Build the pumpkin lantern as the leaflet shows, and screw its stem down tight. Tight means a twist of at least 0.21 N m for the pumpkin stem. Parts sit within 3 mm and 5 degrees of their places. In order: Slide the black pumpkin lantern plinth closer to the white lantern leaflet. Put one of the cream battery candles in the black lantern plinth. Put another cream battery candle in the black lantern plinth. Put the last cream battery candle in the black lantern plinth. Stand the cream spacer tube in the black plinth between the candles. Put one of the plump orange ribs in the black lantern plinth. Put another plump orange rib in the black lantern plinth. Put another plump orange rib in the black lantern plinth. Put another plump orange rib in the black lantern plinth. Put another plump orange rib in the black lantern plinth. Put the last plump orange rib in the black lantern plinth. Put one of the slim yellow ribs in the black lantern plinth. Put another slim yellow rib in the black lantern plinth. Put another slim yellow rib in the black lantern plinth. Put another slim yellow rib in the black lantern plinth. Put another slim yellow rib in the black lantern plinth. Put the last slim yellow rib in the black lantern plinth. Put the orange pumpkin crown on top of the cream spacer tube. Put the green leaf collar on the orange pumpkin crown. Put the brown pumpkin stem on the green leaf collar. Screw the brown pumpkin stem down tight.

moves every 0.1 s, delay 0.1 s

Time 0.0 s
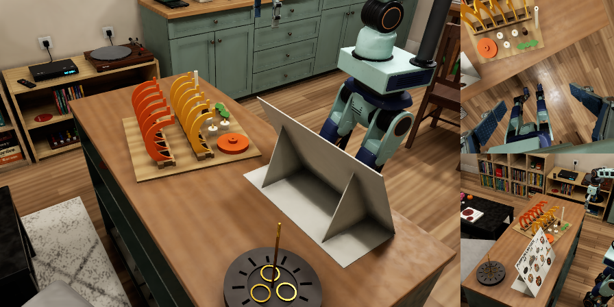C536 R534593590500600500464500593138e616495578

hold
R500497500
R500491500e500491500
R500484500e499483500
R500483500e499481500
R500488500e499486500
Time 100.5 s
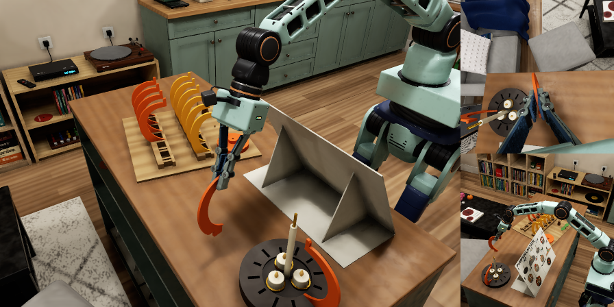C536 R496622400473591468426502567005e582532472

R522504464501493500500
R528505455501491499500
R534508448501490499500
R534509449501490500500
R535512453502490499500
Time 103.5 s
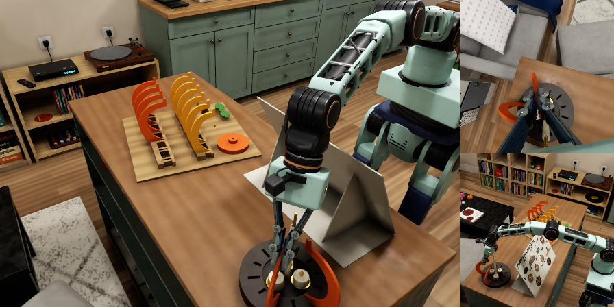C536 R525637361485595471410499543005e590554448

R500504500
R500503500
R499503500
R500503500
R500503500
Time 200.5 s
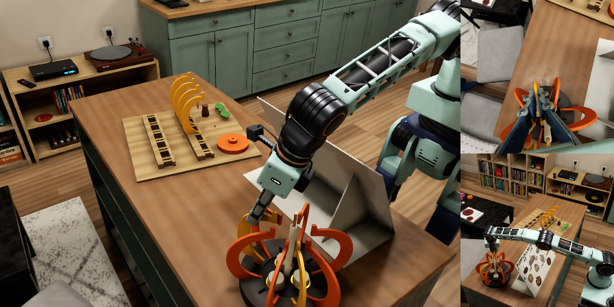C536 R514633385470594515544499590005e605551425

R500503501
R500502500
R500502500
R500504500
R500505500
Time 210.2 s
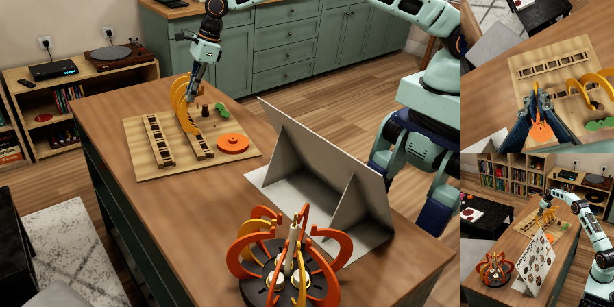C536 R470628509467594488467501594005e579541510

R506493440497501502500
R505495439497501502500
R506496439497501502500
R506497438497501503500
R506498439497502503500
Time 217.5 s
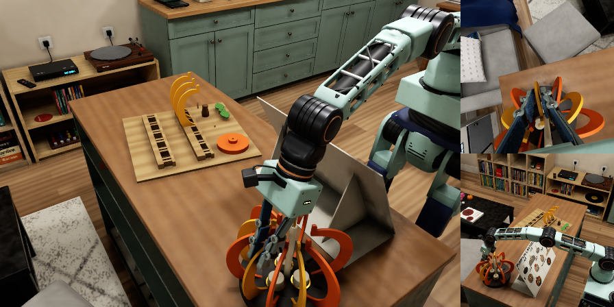C536 R515639365472594482444499583017e598555436

hold
hold
R500491500
R500482501
R499476504500500499500
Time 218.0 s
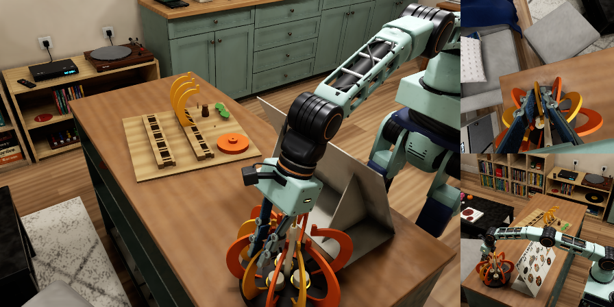C536 R515636365472594482444499583017e598555436

R498477509500501498507
R495477517501502498500
R494477525501502497500
R493479534502503496500
R492483542502503495500
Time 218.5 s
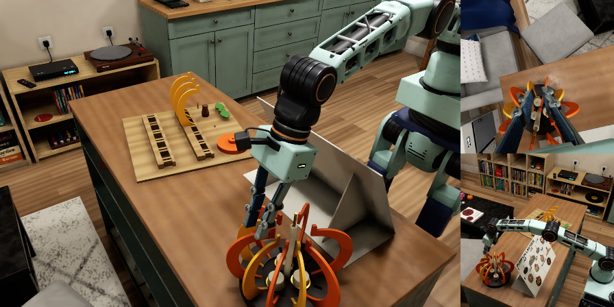C536 R513624373475595484446500584024e598547440

R492488548503503494500
R492491554503504494500
R492495557503504494500
R493498558504503494500
R493501557504503494500
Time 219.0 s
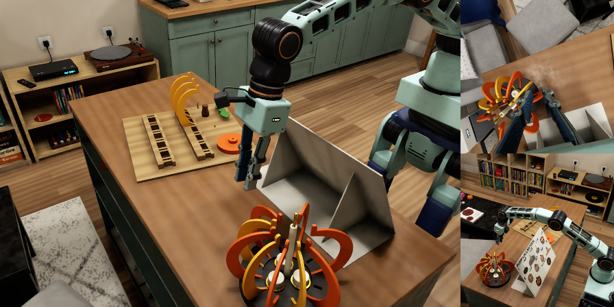C536 R509619402484598490452501588024e594535453

R492503557504503494500
R492504559504503494500
R493504558503503494500
R494504558503503494500
R493504557503503494500
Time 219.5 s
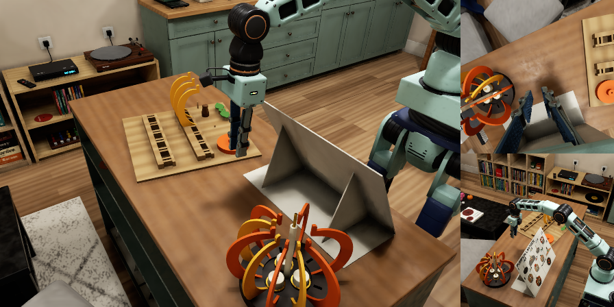C536 R505620433495600496457501590024e589531466

R493505557504503494500
R492506558504503494500
R493506558503503494500
R493506556503503494500
R493505554503502495500
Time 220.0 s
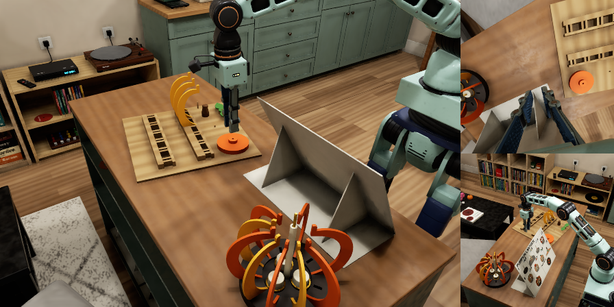C536 R502623464506600502462501593024e583535478

R494505549503502495500
R496504537502502496500
R497503525
R498501512501501499500
hold
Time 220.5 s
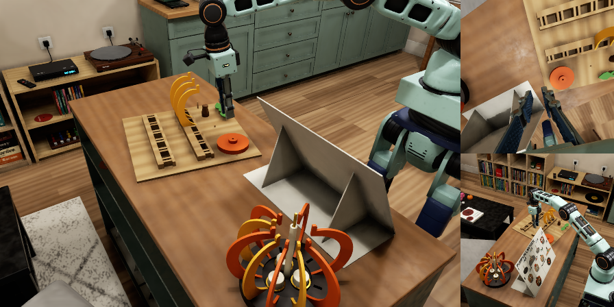C536 R499625485513599504465500594024e577543488

hold
hold
hold
R500500500 B500498500
B500494500
B500488500
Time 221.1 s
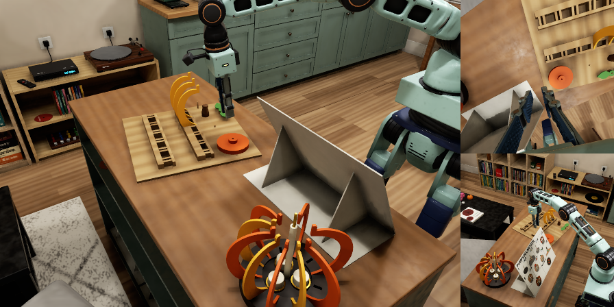C536 R499625485513599505466500594024e577545488

B500484500
B500480500
B500476500
B500472500
B500469500
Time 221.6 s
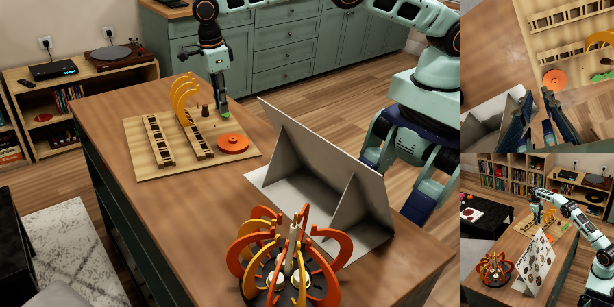C536 R494625493513599505466500594024e572544496

B500467500
B500465500
B500464500
B500463500
B500462500
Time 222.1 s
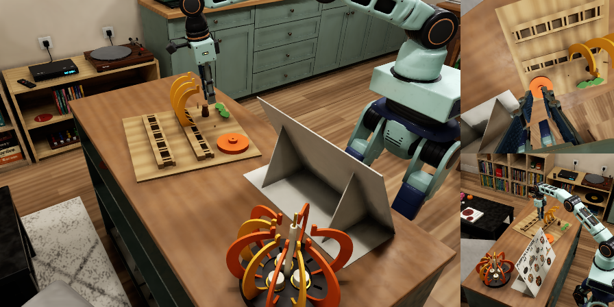C536 R484625508513599505466500594024e562544511

B500462500
B500463500
B500465500
B500468500
B500471500
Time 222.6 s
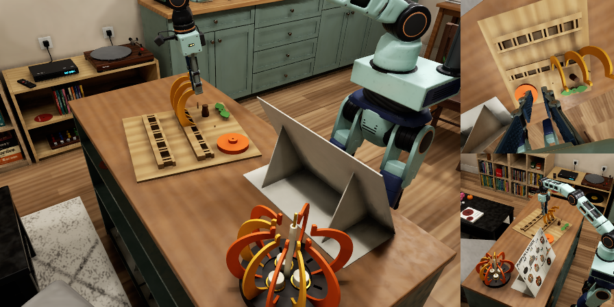C536 R473625525513599505466500594024e551545528

B500474500
B500476500
B500481500
B500485500
B500490500
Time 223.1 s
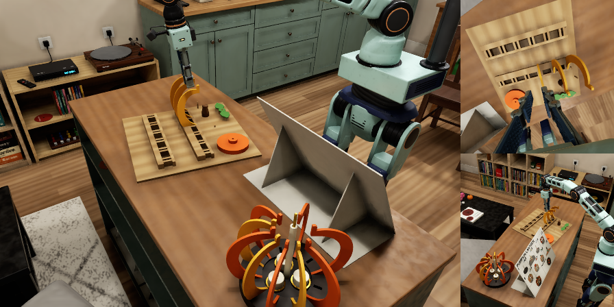C536 R465625536513599505466500594024e543545539

B500494500
hold
hold
hold
R500508501
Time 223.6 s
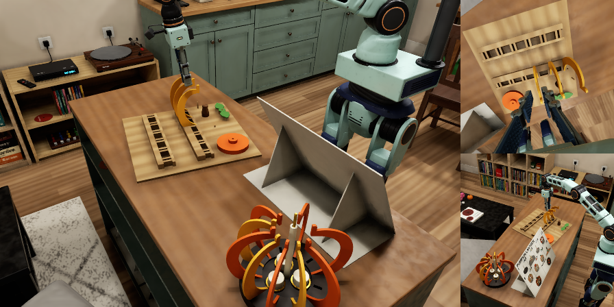C536 R464625539513599505466500594024e542545542

R500518502
R501526502501500500500
R501529501
R501525501
R501518501
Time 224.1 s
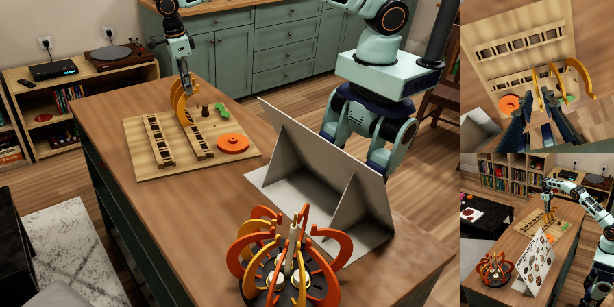C536 R464635539513599506466499594024e541547541

R500508500
hold
R500500500
R500500500500500501476
hold
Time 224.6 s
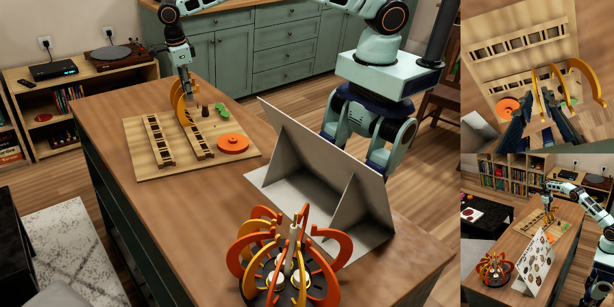C536 R464640540513599506466499594024e540549541

hold
hold
hold
hold
hold
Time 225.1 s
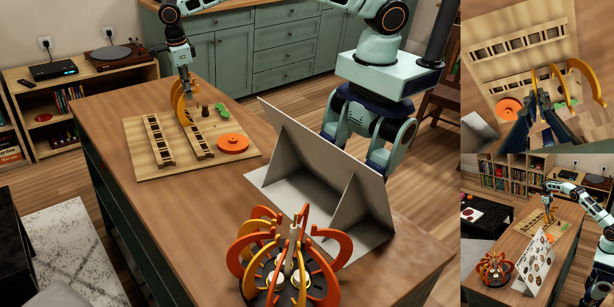C536 R464640540512599506466499594005e541548541

hold
R500493500
R500485500
R501480499
R502480497500501499500
R506484487500505499500
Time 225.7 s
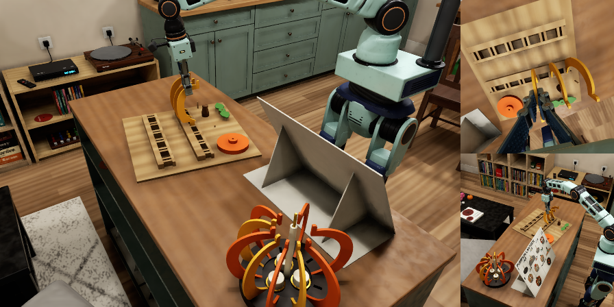C536 R465634539512599506466499594005e542545541

R512488475500509499500
R519489460500514499500
R523488450500518500500
R526490445500520500500
R527492444500521499500
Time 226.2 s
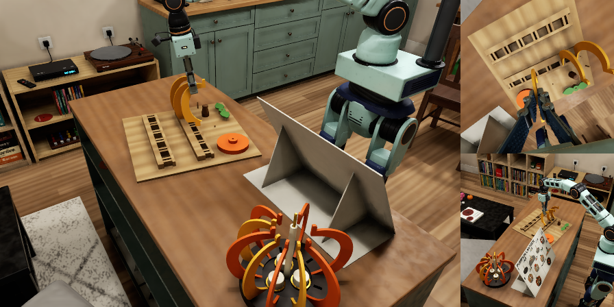C536 R472627523514599503486499599005e547536534

R527494445500521499500
R526495443499521499500
R527496443499521499500
R527498443500521499500
R527499443500521500500
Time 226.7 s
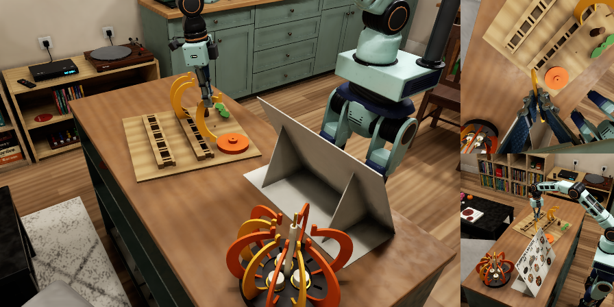C536 R486624493514599497525499597005e556528520

R527499444500520500500
R527499444499520500500
R526500443499521500500
R526501443500522500500
R527502443500521500500
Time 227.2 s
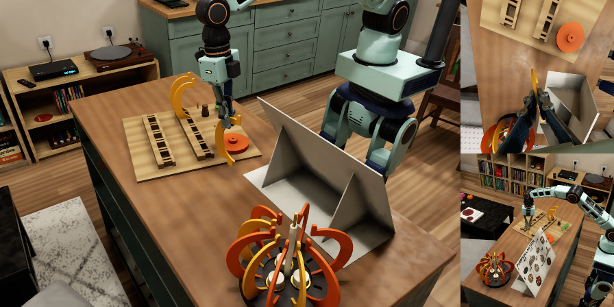C536 R501624462512599492560499580005e566525507

R526502444499521500500
R526503444499521500500
R526504443500521500500
R526506444500521500500
R525508446500520500500
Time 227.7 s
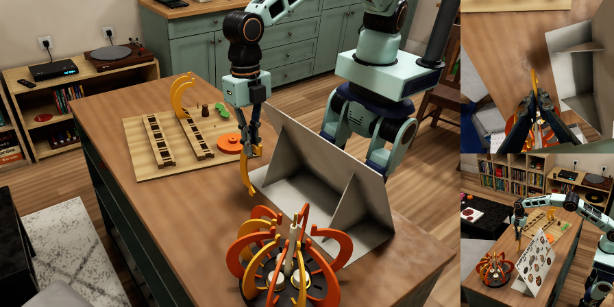C536 R515625431508599489586499551005e575531492

R522508450499519500500
R516506463499514500500
R511504475499509500500
R505502488499505500500
R502501496
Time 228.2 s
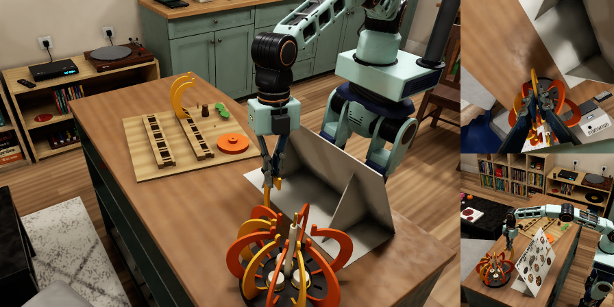C536 R525629408504599487597499524005e581542481

hold
hold
hold
hold
R502502494500502500500
R506505487501504500500
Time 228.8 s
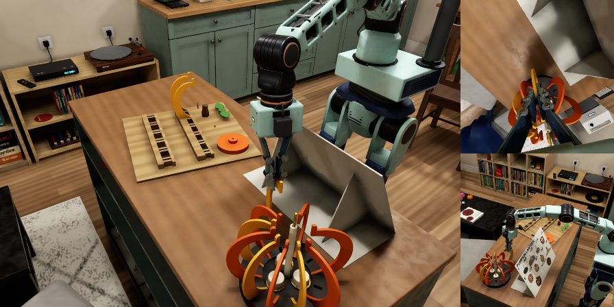C536 R526629407504599486598499522005e581542481

R510508481501507501500
R511509478501508501500
R508506480500507500500
R504505486500506500500
R502503493
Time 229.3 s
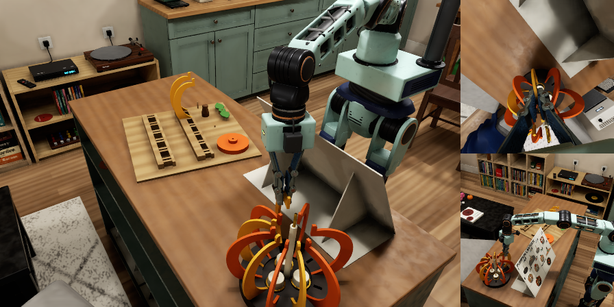C536 R530632398501599487599500511005e582552476

R502501498499501500500
hold
R500499500
hold
R500500499501500500500
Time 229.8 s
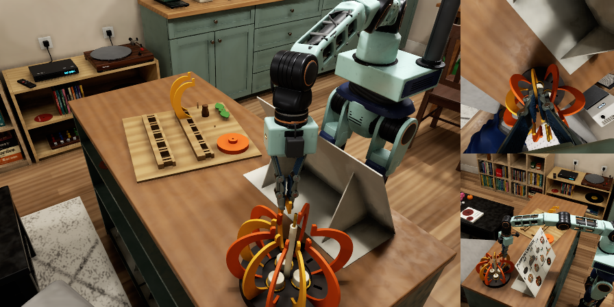C536 R531633396501599486600500508005e582553475

R500501499
R500502499
R500503500
R500502500
R501502500
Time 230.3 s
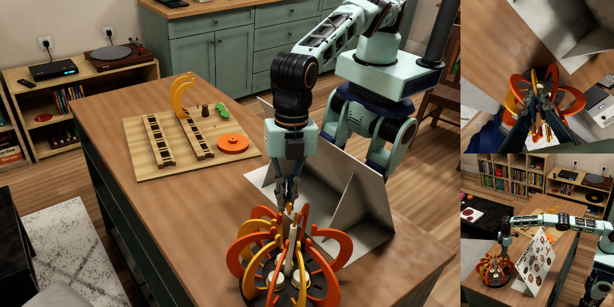C536 R531634396501599487600500507005e582556475

R501502500
R500503500
R500503500
R500503500
R500503500
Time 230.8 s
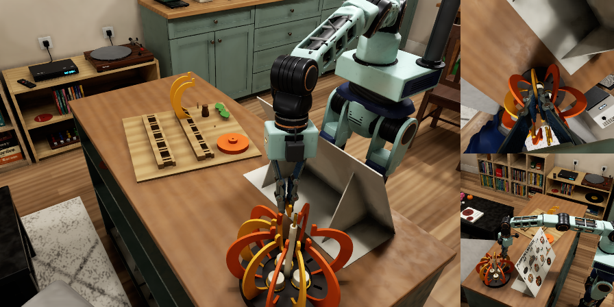C536 R531635396501599487600500508005e582556475

R500505500
R500506500
R500505500
R500504500
R500503500
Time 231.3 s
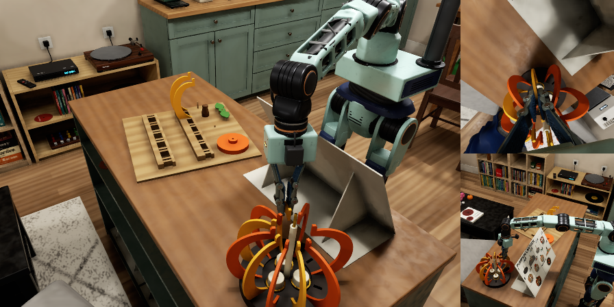C536 R531637396501599487600500508005e582557475

R500503500
R500503500
R500503500
R500502500
R500502500
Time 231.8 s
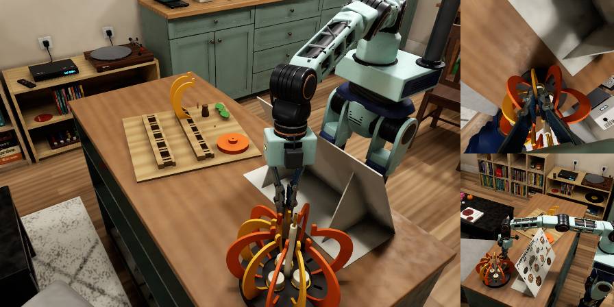C536 R531639396501599487600500508005e582558475

R500503500
R500504500
R500500500
hold
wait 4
R500500500500500500514
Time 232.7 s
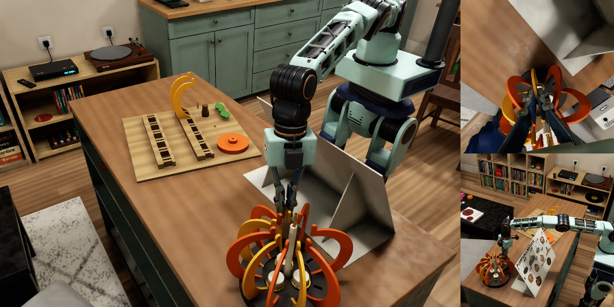C536 R531639396501599487600500508005e582558475

R500500500500500500511
hold
hold
hold
hold
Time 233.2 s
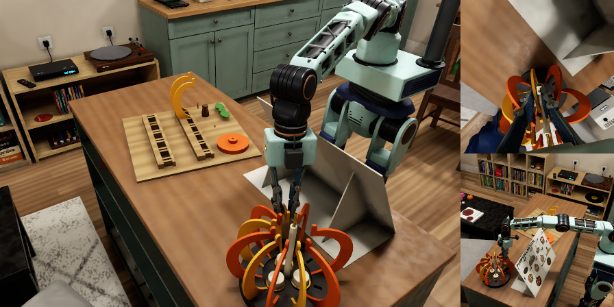C536 R531639396501599487600500508017e582558475

hold
hold
hold
hold
hold
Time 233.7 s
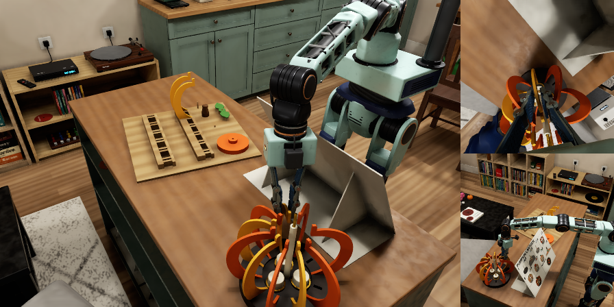C536 R531639396501599487600500508017e582558475

R500491501
R500482502
R499480506500498500500
R496485512500496500507
R492489524500492500500
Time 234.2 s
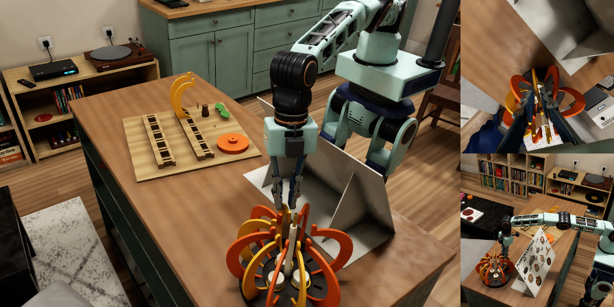C536 R530633398501599487600500510017e582553475

R488491537500488500500
R483492548500484500500
R479493554500481500500
R478495556501481499500
R477496556501481499500
